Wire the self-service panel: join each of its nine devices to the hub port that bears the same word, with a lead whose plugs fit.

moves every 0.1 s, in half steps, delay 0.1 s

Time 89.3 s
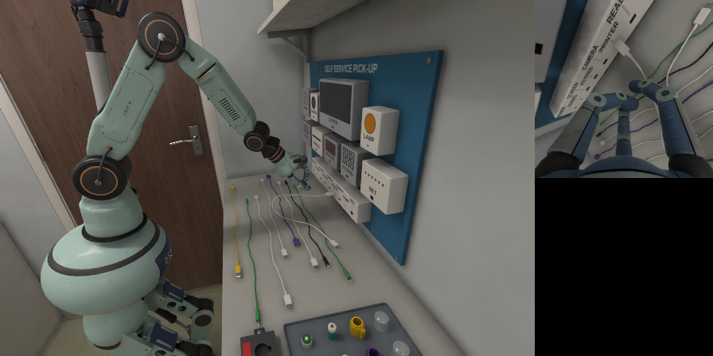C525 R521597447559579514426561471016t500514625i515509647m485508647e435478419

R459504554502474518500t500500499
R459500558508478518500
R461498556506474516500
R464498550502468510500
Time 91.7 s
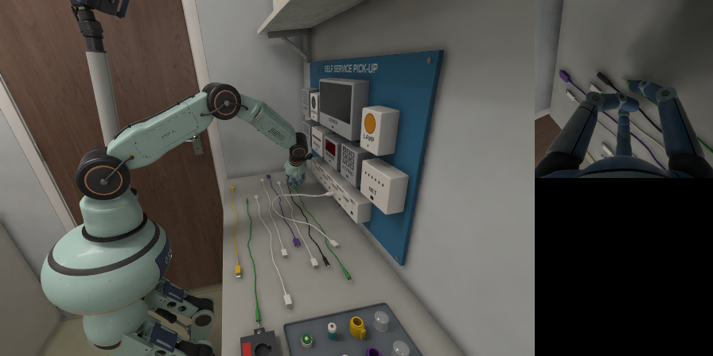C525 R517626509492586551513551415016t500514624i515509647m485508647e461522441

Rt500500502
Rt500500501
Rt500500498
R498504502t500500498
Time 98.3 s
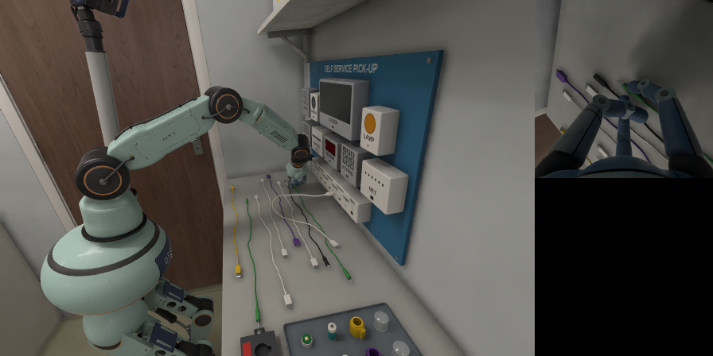C525 R517626509492585552513553416021t500525611i513508647m487508646e461522441

R500504500
R498508500
R498512500
R498512500
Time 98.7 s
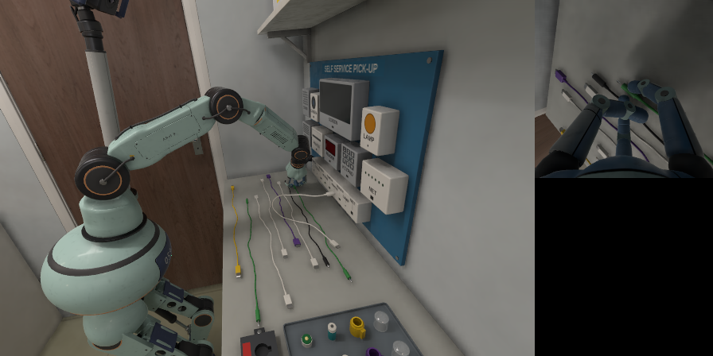C525 R517628509492585552513553416021t500525611i513508647m487508646e461523441

R498510500
R500506500
R500504500
Ri500501501
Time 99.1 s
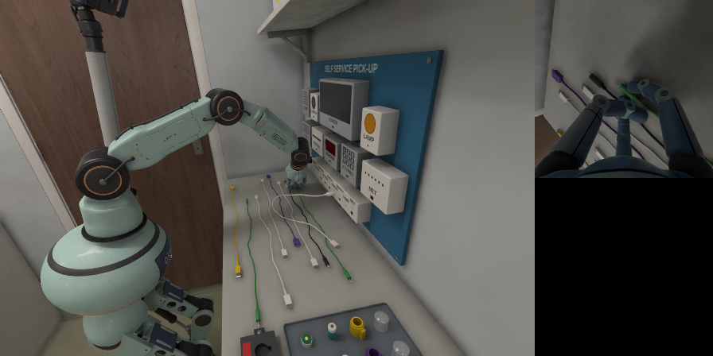C525 R516629509492585552513553416021t500525611i513507646m487507646e461524442

Ri500502501m500501501
Ri500503502m500502502
Ri494500501m507498500
Ri492499500m508499500
Ri492499500m508499500
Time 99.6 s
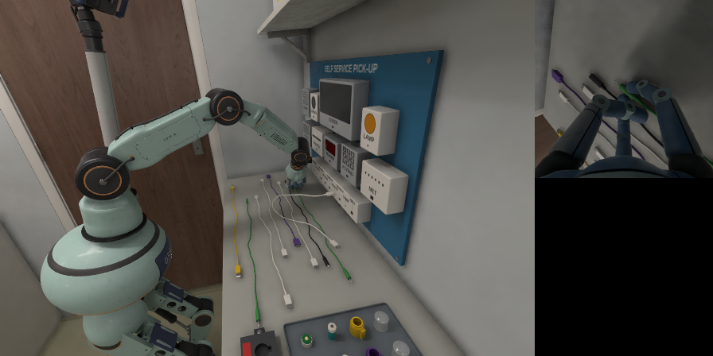C525 R517629509492585552513553416017t500525611i511506647m489506647e461524442

Ri490499499m509499499
Ri490499497m510499497
Ri489500495m511499495
Ri493503496m509501495
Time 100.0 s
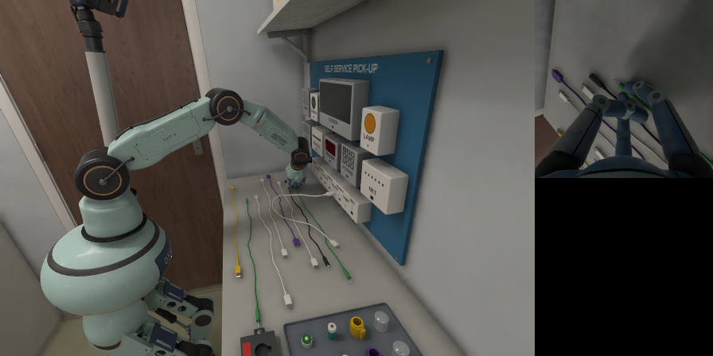C525 R517629509492585552513553416015t500525611i509504649m490504649e461524441

Ri496506497m508503496
Rt500500498i496507498m507505497
Ri494507497m507504496
hold
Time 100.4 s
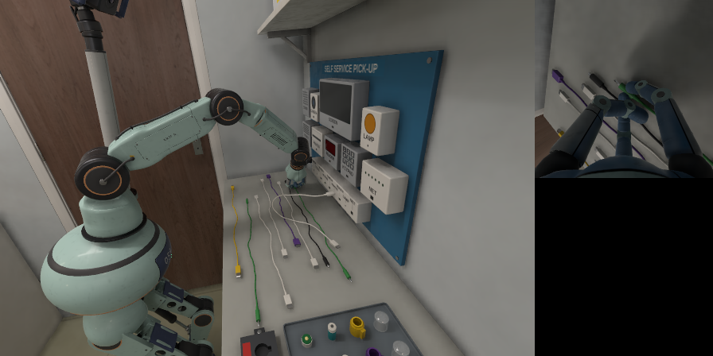C525 R516629509492585552513553416017t500525610i511507647m491507647e461524442

hold
hold
hold
R500506500
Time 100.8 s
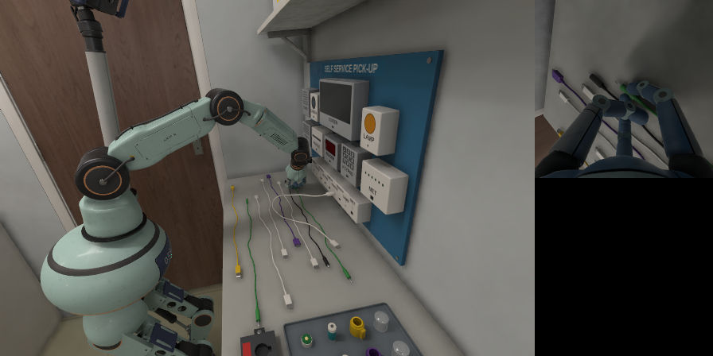C525 R516629509492585552513553416018t500525609i511508646m491508646e461524442

R500508500
R500510500
R500512500
Rt500500499i498497501m501497501
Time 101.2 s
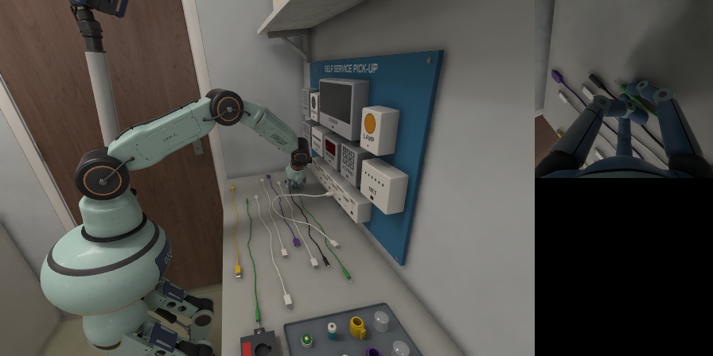C525 R517629509492585552513553416017t500525609i510507646m490507646e461524442

Ri495494500m504495500
Rm506495500
Rt500500501i492498500m508499500
Rt500500502i491504500m509504500
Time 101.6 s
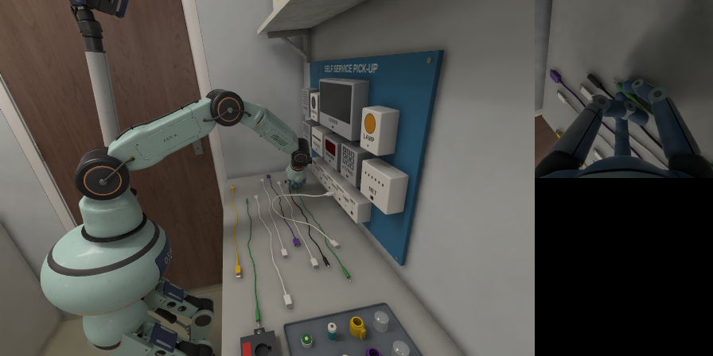C525 R517630509492585552513553416014t500525609i510500647m490500647e461524442

Rt500500501i491508499m509508499
hold
R498506502
R498504500
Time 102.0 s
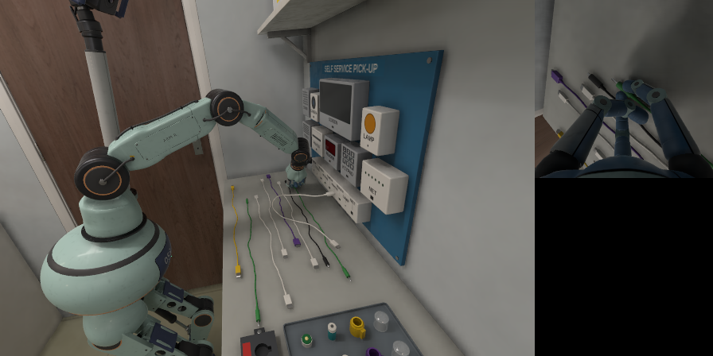C525 R517629509492585552513553416014t500525610i510502648m491502648e461524442

R498502500
R500502498
R500500498
R500498500
